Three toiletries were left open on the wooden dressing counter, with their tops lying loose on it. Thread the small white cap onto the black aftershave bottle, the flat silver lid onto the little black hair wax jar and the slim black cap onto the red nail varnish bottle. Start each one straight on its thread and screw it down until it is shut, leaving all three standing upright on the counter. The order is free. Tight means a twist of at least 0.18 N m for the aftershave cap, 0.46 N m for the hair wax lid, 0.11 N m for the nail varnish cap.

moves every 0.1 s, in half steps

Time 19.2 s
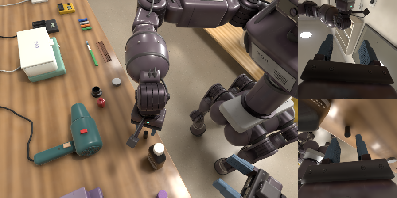C555 R509644319500600501403500526038e508589405 L552612278424499565435500424062e660660250

R499548498
R499550498
R500544500
R500534500
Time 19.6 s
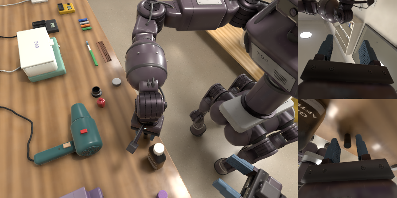C555 R508654318500600501403500526038e508594404 L552612278424499565435500424062e660660250

R497518500
R500508500
hold
R500500500500500500462
hold
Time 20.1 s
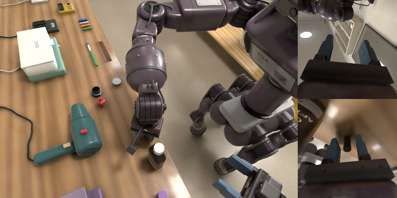C555 R508655318500600501403500526038e508595404 L552612278424499565435500424062e660660250

R500500500
hold
hold
hold
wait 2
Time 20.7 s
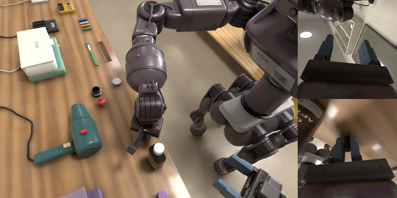C555 R508655318500600501403500526016e508595404 L552612278424499565435500424062e660660250

R498480501500494500500
R492460506500486500500
R466448522500474500500
R441456542500464500500
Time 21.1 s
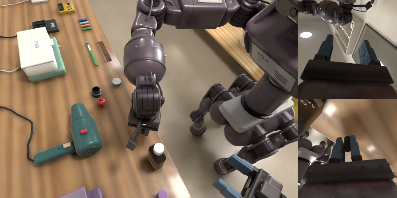C555 R504648321499600501401499513016e508592406 L552612278424499565435500424062e660660250

R416464559500458500500
R407470566500454500500
R402472570500452500500
R402474573500450500500
